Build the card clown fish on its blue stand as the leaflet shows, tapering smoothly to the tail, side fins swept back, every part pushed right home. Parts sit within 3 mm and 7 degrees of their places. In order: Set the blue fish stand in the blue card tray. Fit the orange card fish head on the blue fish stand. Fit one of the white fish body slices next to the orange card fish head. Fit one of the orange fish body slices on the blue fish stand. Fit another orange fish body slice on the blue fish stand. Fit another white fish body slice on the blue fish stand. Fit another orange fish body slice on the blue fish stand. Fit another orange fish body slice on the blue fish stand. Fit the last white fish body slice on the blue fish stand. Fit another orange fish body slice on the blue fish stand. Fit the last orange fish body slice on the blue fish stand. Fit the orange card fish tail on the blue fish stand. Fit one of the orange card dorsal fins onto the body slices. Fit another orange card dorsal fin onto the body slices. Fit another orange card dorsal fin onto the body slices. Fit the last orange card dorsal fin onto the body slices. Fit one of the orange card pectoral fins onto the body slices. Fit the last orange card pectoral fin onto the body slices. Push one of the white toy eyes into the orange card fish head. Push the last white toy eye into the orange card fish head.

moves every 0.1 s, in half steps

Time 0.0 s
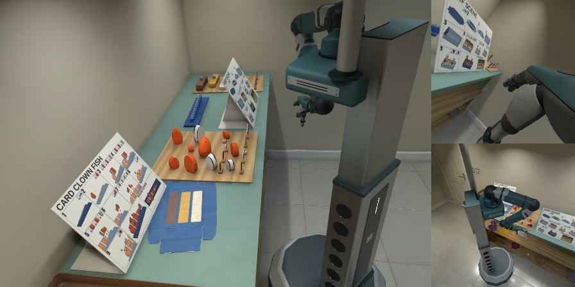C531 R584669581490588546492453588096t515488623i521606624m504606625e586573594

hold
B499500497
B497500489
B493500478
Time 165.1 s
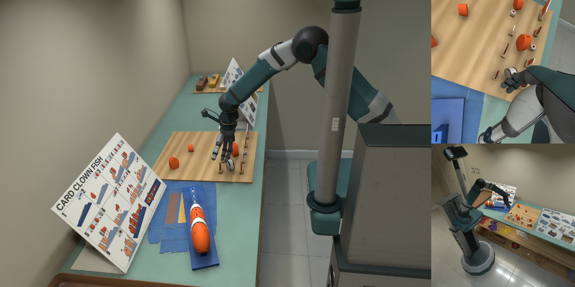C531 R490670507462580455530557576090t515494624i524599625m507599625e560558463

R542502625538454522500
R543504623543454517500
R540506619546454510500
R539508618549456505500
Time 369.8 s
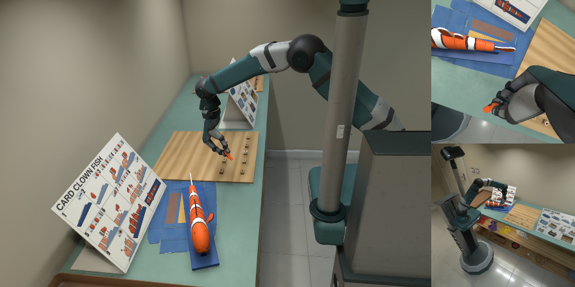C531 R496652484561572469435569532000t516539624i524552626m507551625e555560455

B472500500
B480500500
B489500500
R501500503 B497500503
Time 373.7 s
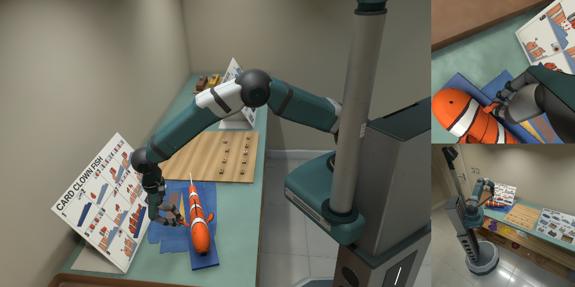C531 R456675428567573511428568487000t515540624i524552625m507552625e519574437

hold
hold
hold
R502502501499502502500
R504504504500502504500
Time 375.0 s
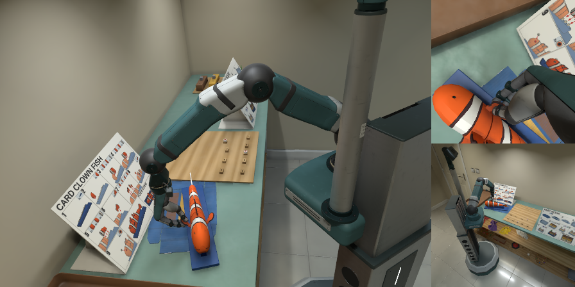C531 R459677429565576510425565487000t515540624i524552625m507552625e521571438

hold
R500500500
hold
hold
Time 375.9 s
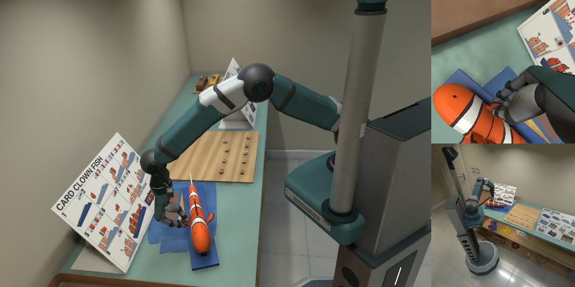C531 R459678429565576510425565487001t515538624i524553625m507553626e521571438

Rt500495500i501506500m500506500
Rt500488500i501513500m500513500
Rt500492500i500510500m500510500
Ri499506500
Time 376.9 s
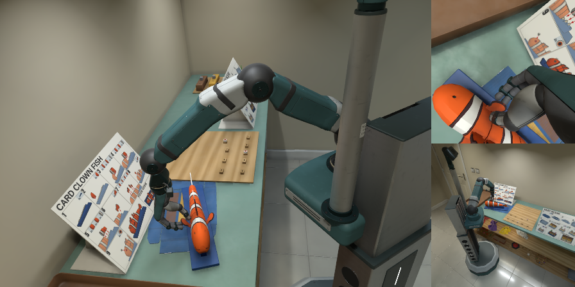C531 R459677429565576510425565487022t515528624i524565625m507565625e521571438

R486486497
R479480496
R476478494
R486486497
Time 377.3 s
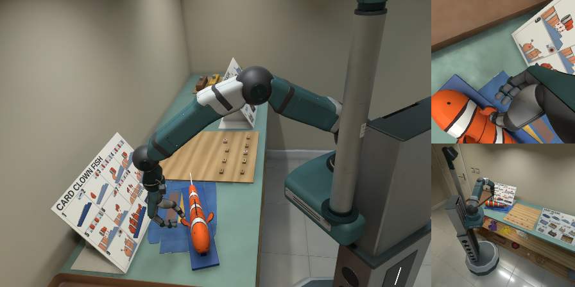C531 R454673428564576510425565487022t515528624i524565625m507565625e520573438

R496496500
hold
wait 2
Rt500495502i500507502m499496497
Rt500483503i498521503m498483484
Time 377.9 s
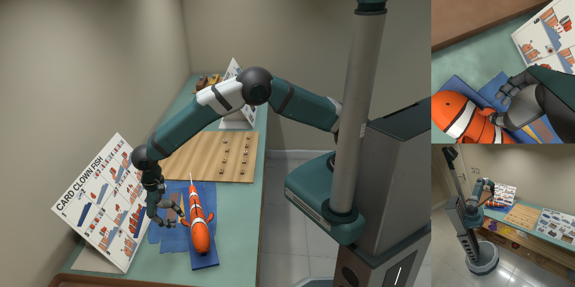C531 R454673428565576510425565487026t515525625i524570627m506562623e519573438

Rt500471501i496529501m499480467
Rt500470498i493530496m501486461
Rt500476496i494520495m501497470
Ri495510497m501500484
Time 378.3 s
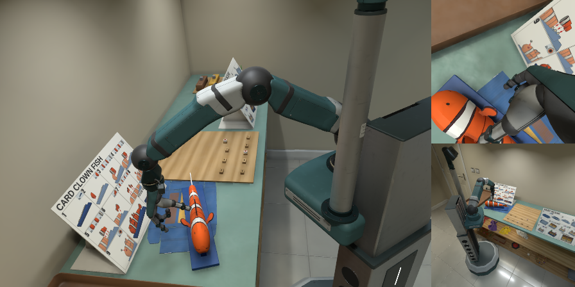C531 R454673428565576510425565487068t515492624i517604624m506545580e519573438

Ri498504499m500499492
hold
hold
R499474502t500512502i499493502
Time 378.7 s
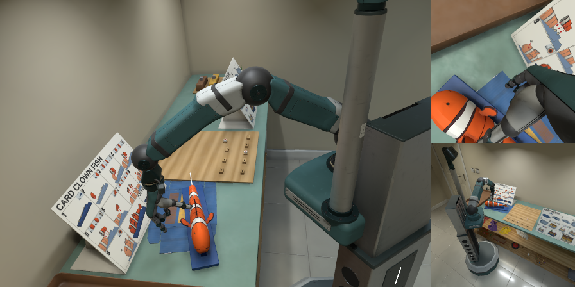C531 R454673428565576510426566487071t515488623i515606624m506543574e519573438

R497444501t500517502i499488502
R498412499t500515501i500489501
R501388498t500510500i500489500
R503374504500502500500t500503500i500491500
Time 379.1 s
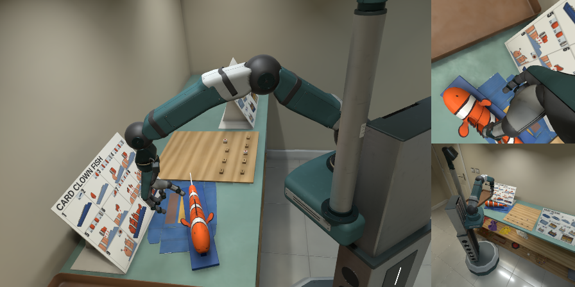C531 R454652428564576510425565487045t515506625i515590626m506543574e524566438

R509374513499504502500t500503500i500496500
R519388541500512504500t500501500i500501500
R534408569500522509500t500507500i500496500m500500499
R548442596499530515500t500501500i500498500m501500500
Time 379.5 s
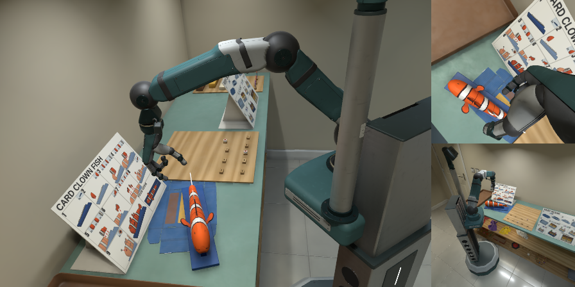C531 R459630439560580502420560497039t515510625i515586626m506543574e535554443

R557474612500538518500t501507500i501491500m500500499
R561492618500542518500t500498500i500500499m500500501
R559496622502542519500i500502500
R559498622502542519500
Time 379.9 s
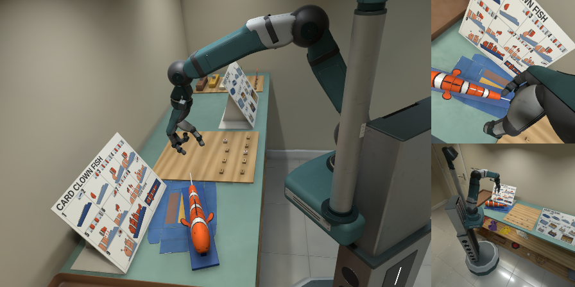C531 R472628464546588486415548523039t515510625i515585625m506543575e554543451

R561500623502544519500
R562500621503544520500
R563498619503544520500
R565496620505546521500
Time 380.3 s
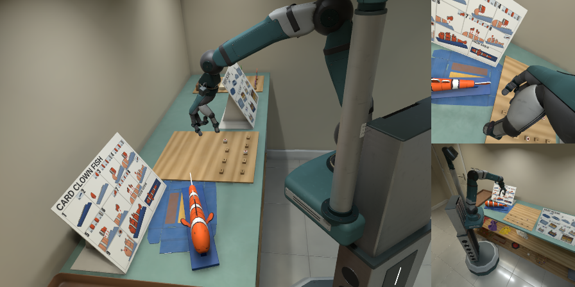C531 R484628488526593476422535552041t515509625i515586626m506543575e569538454

R564496622506546519500
R564498622506544519500
R565502620508544520500
R566502621508544520500
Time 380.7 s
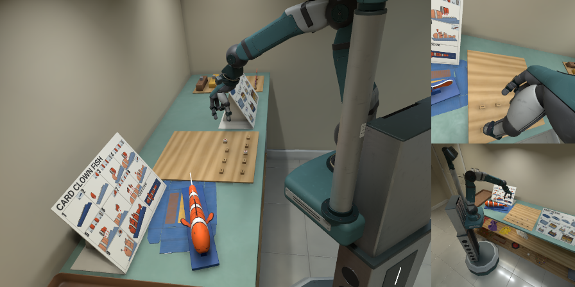C531 R496628512503597475440522577041t515509625i515586626m506543575e577536454

R568498627511544519500
R568498627511542519500
R565502625512540517500
R564520618512538517500
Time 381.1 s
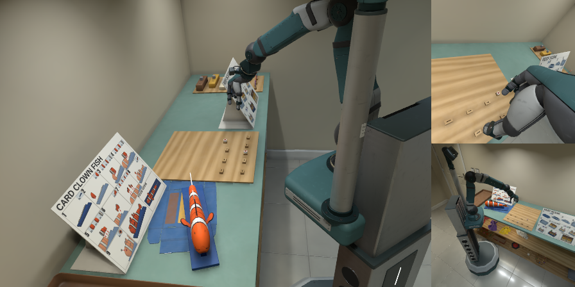C531 R509628537484597484465510593041t515509625i515586626m506543575e580536457

R561542610512534515500
R545576583510524512500
R526606554505514507500
R516626526503508504500
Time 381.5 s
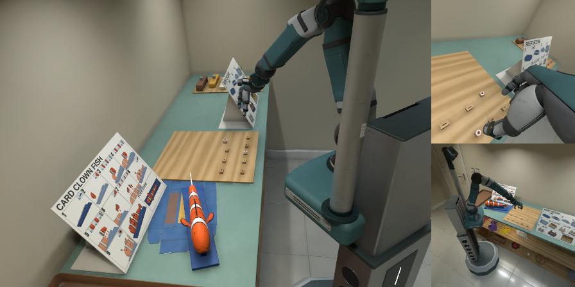C531 R516646552475596492480503598041t515509625i515586626m506543575e576539469

R509632509
R507632504
R506630505
R506622501
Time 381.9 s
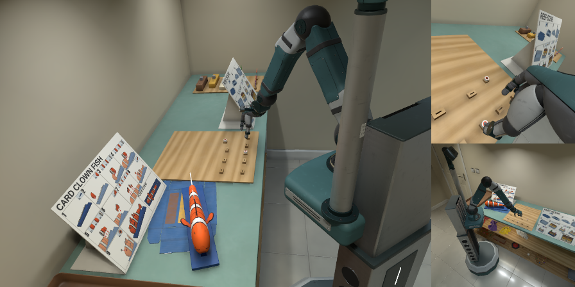C531 R517674553474596492481503598041t515509625i515586626m506543575e566549485

R505608498
R503584499
R501560503
R501532503
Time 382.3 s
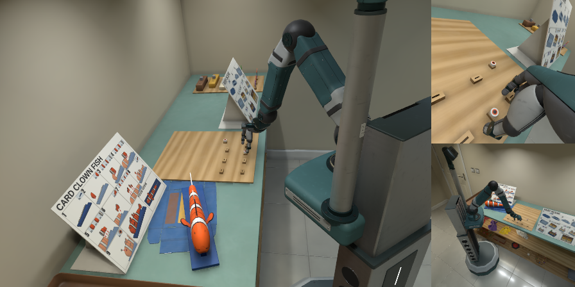C531 R517690553475596492481503598041t515509625i515586626m506543575e559559497

hold
hold
R502498501500500500500
R502502501t500504500i500495500
R500510500t500510500i500489500
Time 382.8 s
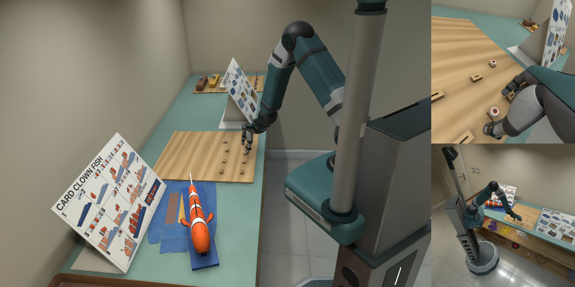C531 R518691553474596493481502598040t515509625i515585626m506543575e559560497

R501520498t500510500i500489500
R503524499t500510500i500489500
R503522499t500508500i500494500
R503512499t500503500i500496500
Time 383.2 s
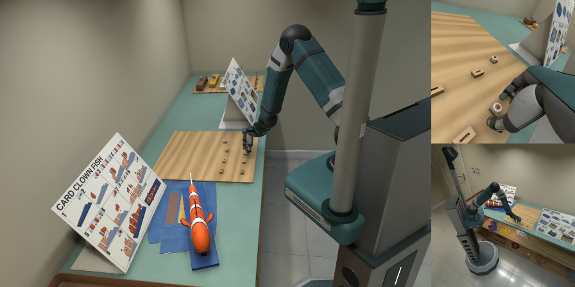C531 R518695553475596493481502598021t515521625i515571626m506543575e558564500

Rt500500499i500497499
Rt500502500i500499500
Rt500502500
Rt500505500i500496500
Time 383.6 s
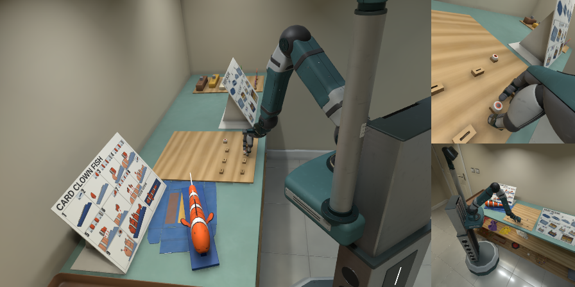C531 R518696553475596493481502598017t515524625i515570626m506543575e557564500

Rt500506500i500494500
Ri500494500
Rt500505500i500494500
Rt500505500i500494500
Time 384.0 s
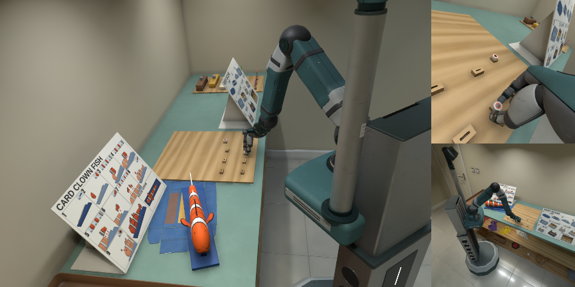C531 R518696553475596493481502598007t515530625i515562626m506543575e558564500

Rt500505500i501494500
Rt500505500i500499500
Rt500503499i501495498m500500499
Rt500507498i501490497m500500497
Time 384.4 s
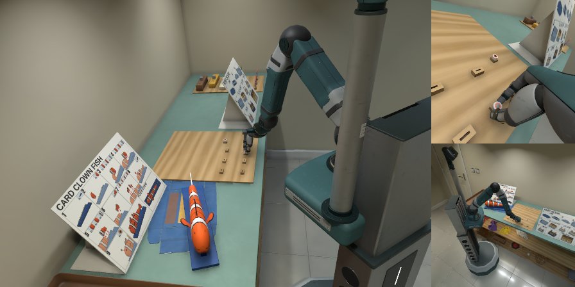C531 R518696553475596493481502598005t515533625i516561626m506544574e558564500

Rt501510496i502487495
Ri502488496m500500497
Rm500500497
Rm500500497
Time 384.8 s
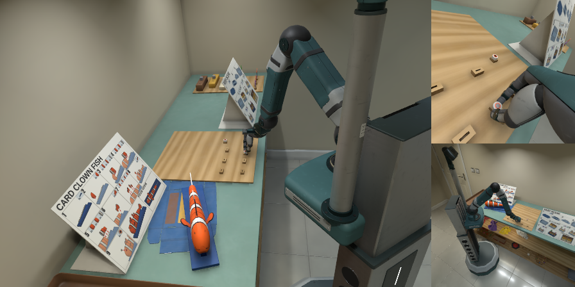C531 R518696553475596493481502598004t515533624i516560625m506544570e558564500

R500494500m500500497
R500486500
R501474498501498498500m500500497
R497464492502494496500
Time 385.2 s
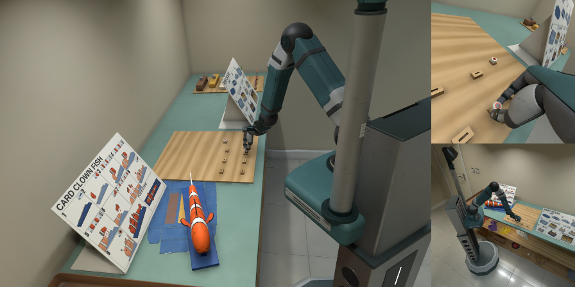C531 R518692552475597493480502598004t515533624i516560625m506544567e559562498

R489452465505478489500m500500497
R481448432509460482500
R477460412514450478500m500500497
R476478405514444476500
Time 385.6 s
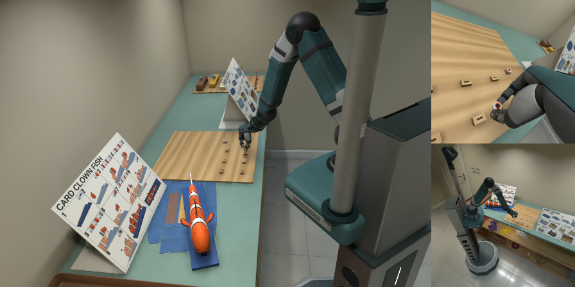C531 R515683538491599496452499588004t515533624i516560625m507544564e560553488

R476488402514442476500
R474488401514440476500
R474490401515440479500
R475492404516442481500
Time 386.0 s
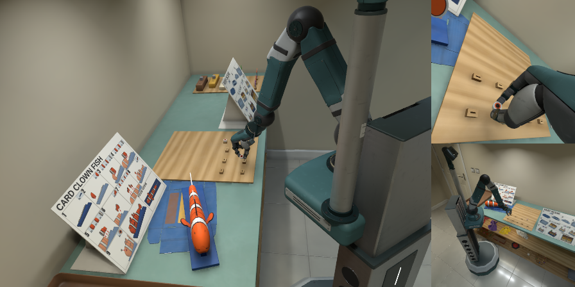C531 R511680519507599508419501559004t515533624i516560625m507544563e559547477

R476492405516440481500
R476490405516440481500
R476490405517440484500
R478490406517440484500
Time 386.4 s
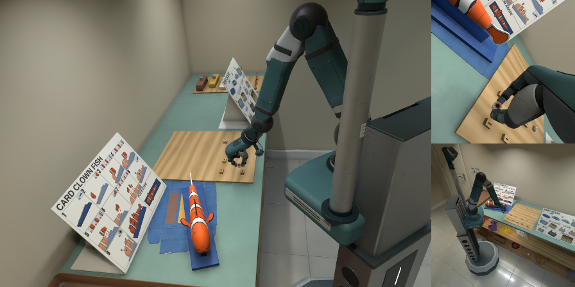C531 R507678500513596526402508518004t515533624i516560625m507544563e558544467

R479490409518440487500
R479490409518440487500
R478492410519440489500
R479492409519438489500
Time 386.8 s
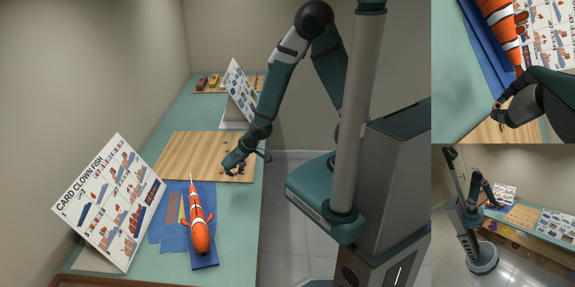C531 R503676483506589544405518476004t515533624i516560625m507544563e559541458

R482494408519438489500
R484494409520438492500
R484496409519438494500
R484496411519440494500
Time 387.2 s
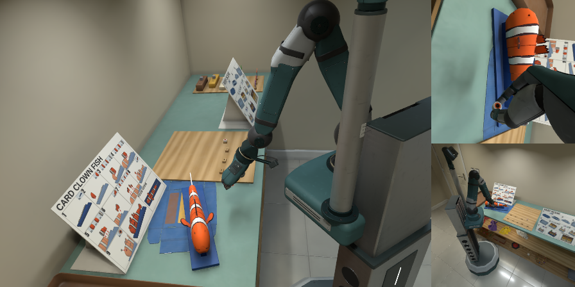C531 R499674465488582556426530440004t515533624i516560625m507544563e560540450

R487496410521440495500
R488494413520442497500
R493496438513460497500
R497498471504484500500
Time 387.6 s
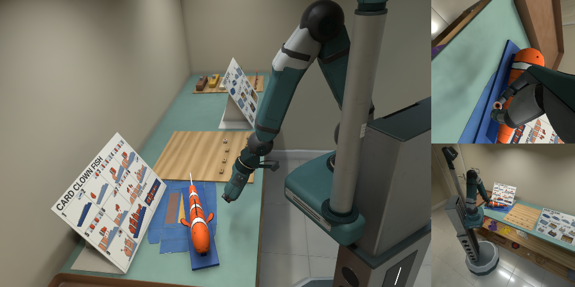C531 R496673452470575559450540423004t515533624i516560625m507544563e560540445

R498500490
hold
Rt502510497i501490497m500501500
hold
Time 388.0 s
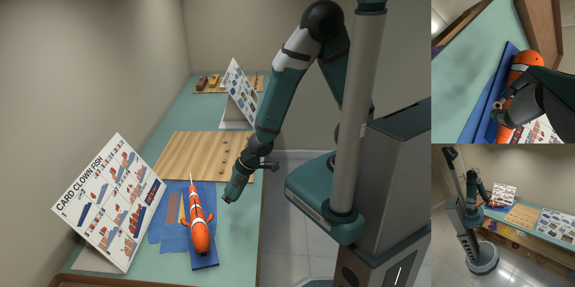C531 R496673451469575558451540423004t516533624i516560625m507545563e560540444

R497500496500498500500
R489494486504490500500
R479488471507478499500
R476488450513464500500
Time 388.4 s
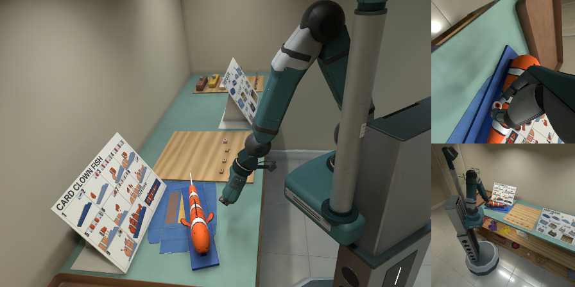C531 R493671447463573557460543419004t516533624i516560626m507545563e560540443

R478490433517454502500
R483490422518448500500
R491490417520444501500
R497494413519444503500
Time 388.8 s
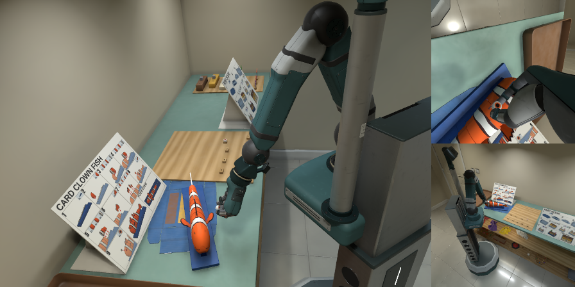C531 R488669431441565548493555417004t516533624i516560626m507545563e560540438

R499498414518446505500
R497500422516452504500
R495502435514460503500
R486508457510472503500
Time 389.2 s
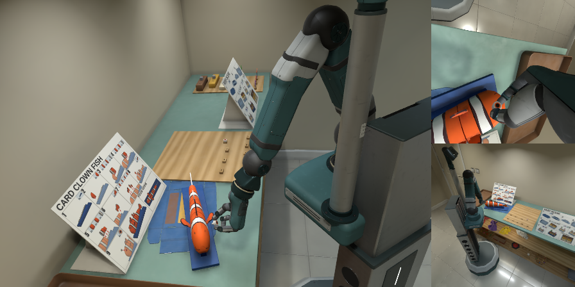C531 R486669415426558533518565426004t516533624i516560626m507545563e559541433

R479512476506484501500
R483510489
R496504496500498500500
hold
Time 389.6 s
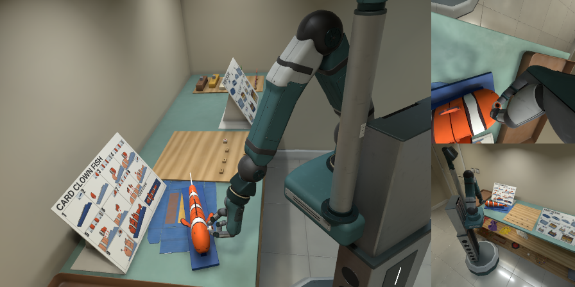C531 R483670413424557531521567428004t516533624i516560626m507545563e556543431

hold
R498500499t500509497i502489496
R495502502500500500500
R492506503
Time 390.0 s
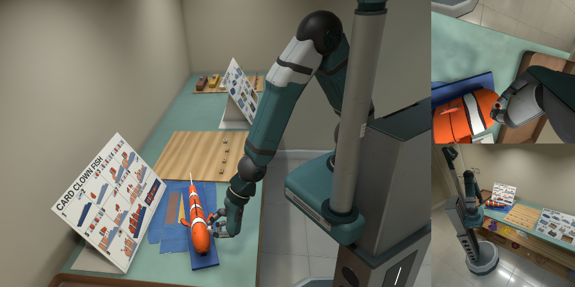C531 R483671414424557531521567428004t516533624i516559625m507545563e555543431

R490506502
R490506502501500498500
R491506500
R493506501502498501500
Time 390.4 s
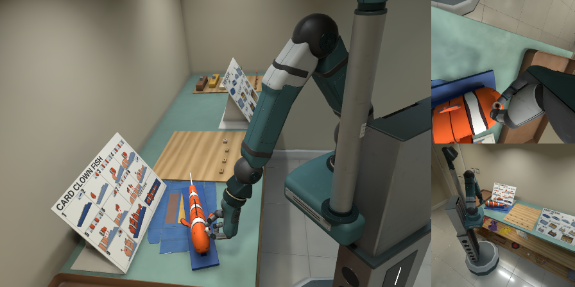C531 R481672414424557531521567429004t516533624i516559625m507545563e553544431

R493504501
R497502501500500500500
hold
hold
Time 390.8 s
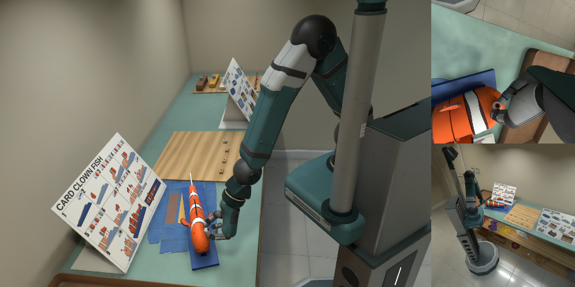C531 R480673414424557531521567429004t516532624i516559625m507545563e552545430

R500500500t500509498i501492498
Rt500504499i500496499
Rt500499500i500501500
Rt500497500i500502500
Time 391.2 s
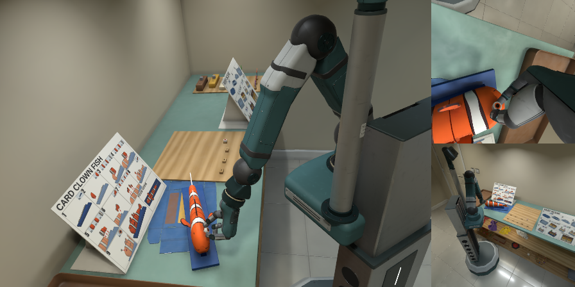C531 R480673414424557531521567429006t516531624i516561626m507545563e552545430

Rt500495500i500504500
Rt500493500i500508500m500498503
Rt500495500m500498505
Rm500499508
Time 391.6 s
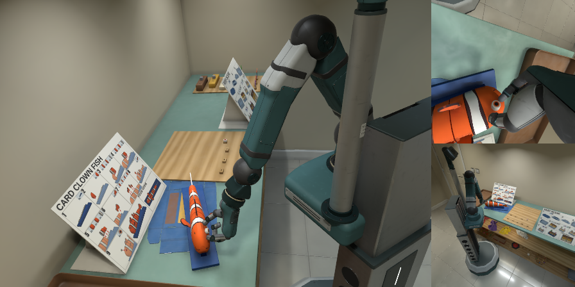C531 R480673414424557531521567429015t515525624i516568625m507543567e552545430

hold
R512494499m500501505
R526488497m500500502
R524490497498500499500m500500502
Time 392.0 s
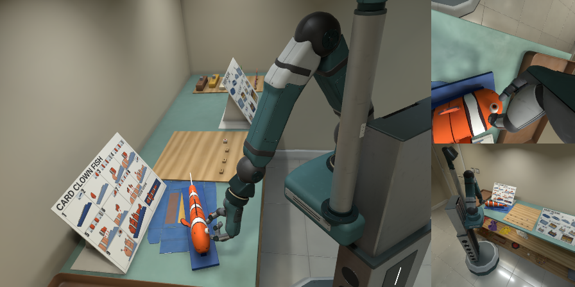C531 R483671413424557531522567429016t515525624i516569626m507543573e554543431

hold
hold
R500500500t500502500i500496500
Rt500504500i500495500
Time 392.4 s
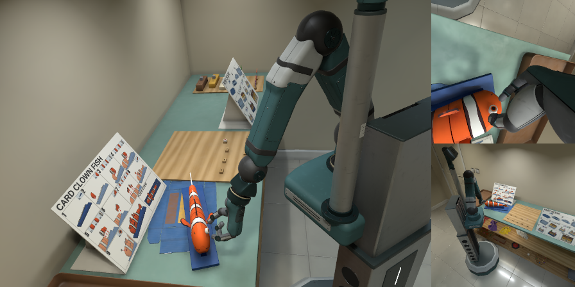C531 R484671413424558531522567429014t516526624i516567626m507543574e555543431

Ri500495500
Rt500503501i500495500
Rt500503500i500495500
Rt499504500i500494500
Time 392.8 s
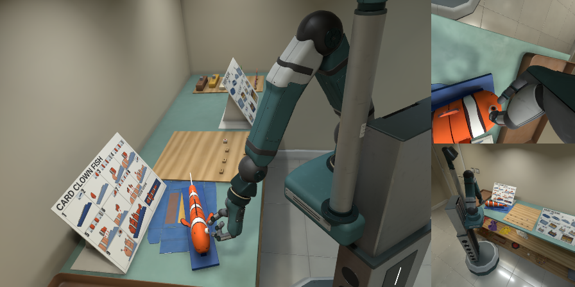C531 R484671413424558531522567429007t516530624i516561626m507543574e555543431

Rt499505500i500494500
Ri501494500
Rt500505500i501494500
Rt500505500i501494500
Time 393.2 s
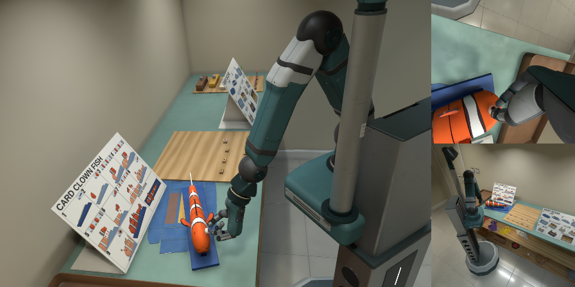C531 R484671413424558531522567429000t515535625i516554626m507543574e555543431

Rt500505500
Rt500505500
Rt500505500
R498500504t500504499i500498499
